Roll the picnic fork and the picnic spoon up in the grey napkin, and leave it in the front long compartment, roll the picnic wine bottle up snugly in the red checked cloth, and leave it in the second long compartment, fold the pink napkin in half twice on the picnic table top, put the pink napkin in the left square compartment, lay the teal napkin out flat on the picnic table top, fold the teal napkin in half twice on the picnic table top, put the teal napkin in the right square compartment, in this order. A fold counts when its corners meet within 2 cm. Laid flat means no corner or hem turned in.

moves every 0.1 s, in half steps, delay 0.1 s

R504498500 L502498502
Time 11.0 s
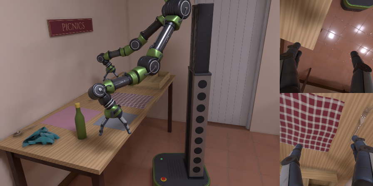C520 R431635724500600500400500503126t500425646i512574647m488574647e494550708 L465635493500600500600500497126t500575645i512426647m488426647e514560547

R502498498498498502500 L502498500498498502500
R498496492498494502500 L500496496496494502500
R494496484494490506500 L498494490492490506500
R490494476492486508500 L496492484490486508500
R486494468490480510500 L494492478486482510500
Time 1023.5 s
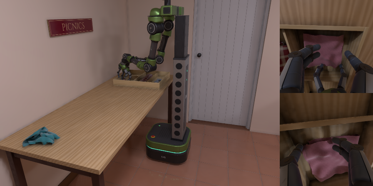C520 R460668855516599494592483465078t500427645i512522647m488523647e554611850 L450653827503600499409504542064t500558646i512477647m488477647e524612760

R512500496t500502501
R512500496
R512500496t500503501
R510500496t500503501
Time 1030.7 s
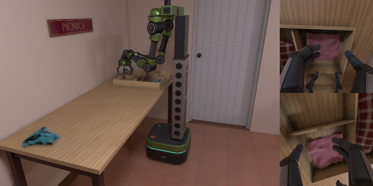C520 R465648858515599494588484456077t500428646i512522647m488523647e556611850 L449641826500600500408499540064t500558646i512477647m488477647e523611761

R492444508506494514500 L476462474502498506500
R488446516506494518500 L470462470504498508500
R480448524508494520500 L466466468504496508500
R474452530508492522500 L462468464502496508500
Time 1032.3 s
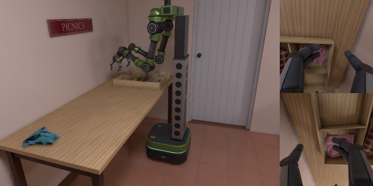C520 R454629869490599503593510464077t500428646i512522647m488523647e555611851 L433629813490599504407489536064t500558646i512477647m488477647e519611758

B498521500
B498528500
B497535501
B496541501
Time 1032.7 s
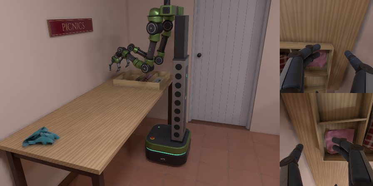C520 R451629857490599503593510464077t500428646i512522647m488523647e551611840 L430629801490599504407489536064t500558646i512477647m488477647e516611747

B496546500
B496551500
B495556501
B494560501
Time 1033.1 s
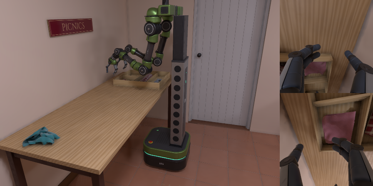C520 R445629836490599503593510464077t500428646i512522647m488523647e545611818 L424629780490599504407489536064t500558646i512477647m488477647e510611726

B494563500
B494566500
B494568501
B494569501
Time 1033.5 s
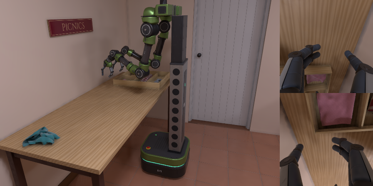C520 R437629807490599504593510464077t500428646i512522647m488523647e537611790 L416629752490599504407489536064t500558646i512477647m488477647e502611698

B494570501
B494570501
B494568501
B494566500
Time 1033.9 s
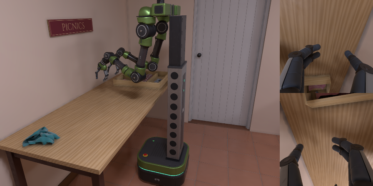C520 R428629777490599504593510465077t500428646i512522647m488523647e529611761 L407629722490599504407489535064t500558646i512477647m488477647e494611668

L504498500 B494564500
B494561501
B495557501
B495552500
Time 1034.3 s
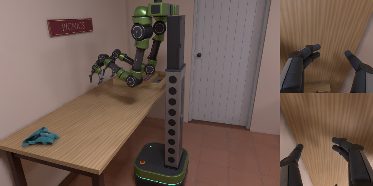C520 R421629751490599504593510465077t500428646i512522647m488523647e521611735 L400629695490599504407489535064t500558646i512477647m488477647e487611642

B496547500
B496541501
B497535501
B497529500
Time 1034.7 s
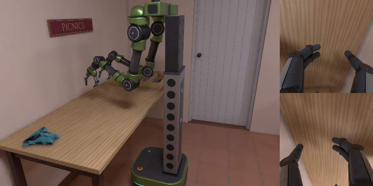C520 R416629733490599504593510465077t500428646i512522647m488523647e516611717 L395629677490599504407489535064t500558646i512477647m488477647e482611624

B498522500
B499515500
B500508500
B500505502
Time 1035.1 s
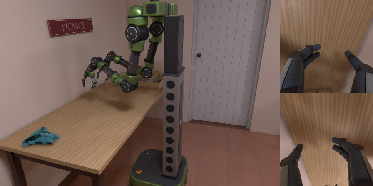C520 R414629726490599504593510465077t500428646i512522647m488523647e514611710 L393629670490599504407489535064t500558646i512477647m488477647e480611617

R502500504 B502510508
B505520517
B508531526
B510540534
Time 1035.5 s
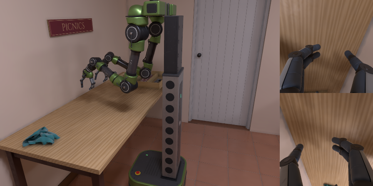C520 R406629715490599502595511469077t500428646i512522647m488523647e507611702 L388628658489599503405489531064t500558646i512477647m488477647e477611607

B512549541
B514556547
B514560551
B514562553
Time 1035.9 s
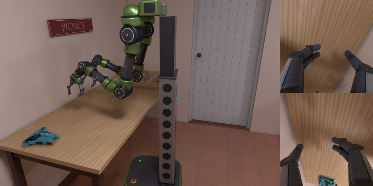C520 R384629674490599502598510483077t500428646i512522647m488523647e486611677 L374629615489599502402489517064t500558646i512477647m488477647e470611579

B514564554
B515564554
B514561552
B513556548
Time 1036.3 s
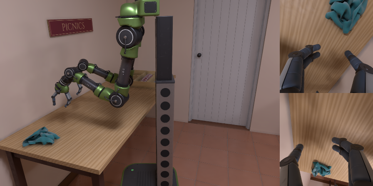C520 R368629625490599500599510499077t500428646i512522647m488523647e468611644 L368629565489599500401489501064t500558646i512477647m488477647e467611545

B512550543
B511543537
B508534529
B506524520
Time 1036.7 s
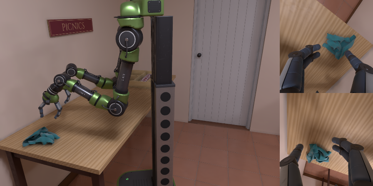C520 R361629589490599499599510510077t500428646i512522647m488523647e458611620 L367629529489599499401489490064t500558646i512477647m488477647e469611521

B504513511
hold
hold
hold
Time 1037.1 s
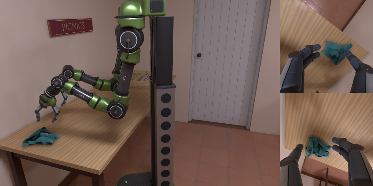C520 R360629583490599499599510512077t500428646i512522647m488523647e457611616 L368629524489599499401489488064t500558646i512477647m488477647e469611517

hold
hold
hold
hold
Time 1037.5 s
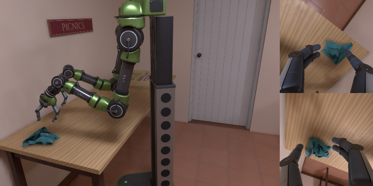C520 R360629583490599499599510512077t500428646i512522647m488523647e456611616 L368629524489599499401489488064t500558646i512477647m488477647e469611517

hold
hold
hold
R502508500e498508500 L502508500e498508500
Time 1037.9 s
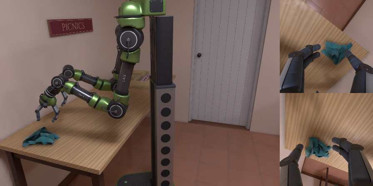C520 R360629584490599499599510512077t500428646i512522647m488523647e456611616 L368629524489599499401489488064t500558646i512477647m488477647e469611517

R502522500e498524500 L502524498e498524500
R502542500e498540500 L502542498e498540500
R502558500e500550500 L502558500e502550500
R502562500e502554500 L502560502e502554500
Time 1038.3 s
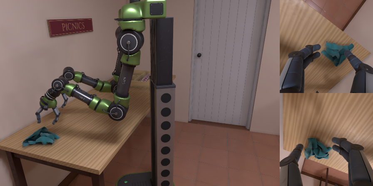C520 R360635583490599499599510512077t500428646i512522647m488523647e457616616 L368635524489599499401489488064t500558646i512477647m488477647e470616517

R502560500e502554500 L502560502e502554500
R502554500e500554500 L502554500e500554500
R502544500e496552498 L502546500e496552500
R502528500e494542498 L502530500e492542500
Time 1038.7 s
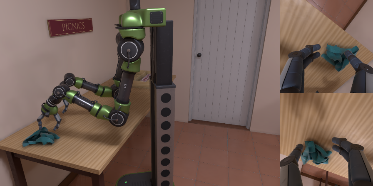C520 R360645583490599499599510512077t500428646i512522647m488523647e457625616 L368645524489599499401489488064t500558646i512477647m488477647e470625517

hold
L502502500
hold
hold
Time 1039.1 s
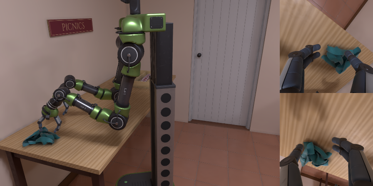C520 R360646583490599499599510512077t500428646i512522647m488523647e456628616 L368646524489599499401489488064t500558646i512477647m488477647e469628517

hold
hold
R494502498500506500500t500506500i500512500m500512500
R486504494500512498500t500512500
R472508488500522498500
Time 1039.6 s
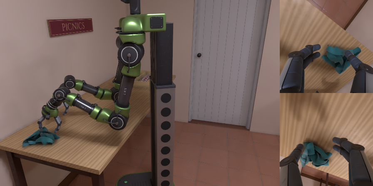C520 R359647583490599499599510510079t500434646i512530647m488530647e455628615 L368646524489599499401489488064t500558646i512477647m488477647e469628517

R460510484498530496500t500511500
R452512483498536496500t500511500
R450512483498540496500t500511500
R450512483500540496500t500511500
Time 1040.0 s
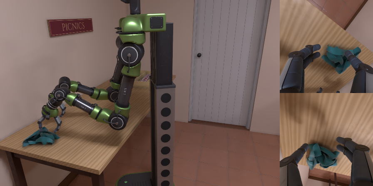C520 R351649580493600499599507491070t500448646i512534647m488535647e447625611 L368646524489599499401489488064t500558646i512477647m488477647e469628517

R452512483500540498500t500511500
R450512481500540498500t500511500
R450512481498540496500t500507500
R446510479498540496500t500502499i500497499m500497499
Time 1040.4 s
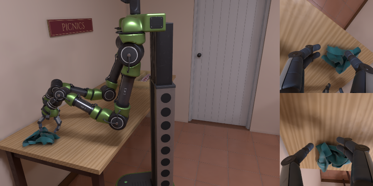C520 R343651577495600501595505468058t500460646i512534647m488535647e438621606 L368646524489599499401489488064t500558646i512477647m488477647e469628517

R446508479498540496500t500503500i500500499m500499500
R448508479500540496500i500499500m500498500
R448510479498540496500t500507499i500496499m500496499
R448510479498540496500t500501500i500500501m500501500
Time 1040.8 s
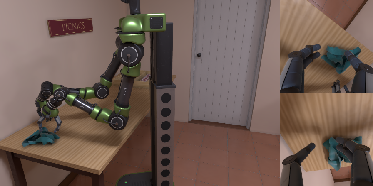C520 R334653574498600500585502447053t500463646i512533646m488532646e427613600 L368646524489599499401489488064t500558646i512477647m488477647e469629517

R450512481498538498500t500502500i500502500
R460508484500532498500
R472506488500524498500i500502500
R484502494
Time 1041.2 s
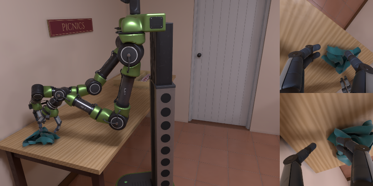C520 R326655571500600500573500431052t500465645i512534647m488534646e417604596 L368646524489599499401489488064t500558646i512477647m488477647e469629517

R494500498
hold
hold
hold
R500502500t500508500i500492500m500492500
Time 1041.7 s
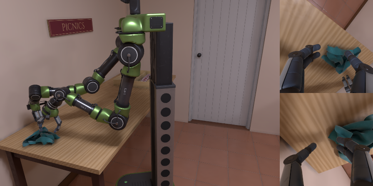C520 R325656570500600500571500430052t500465645i512534647m488534646e416602595 L368646524489599499401489488064t500558646i512477647m488477647e469629517

R498506500500498500500t500512500i500488500m500488500
R494512498500494500500t500512500i500488500m500488500
R490518498500490502500t500502500i500499500m500499500
R490522496500490502500t500505498i500496499m500496499
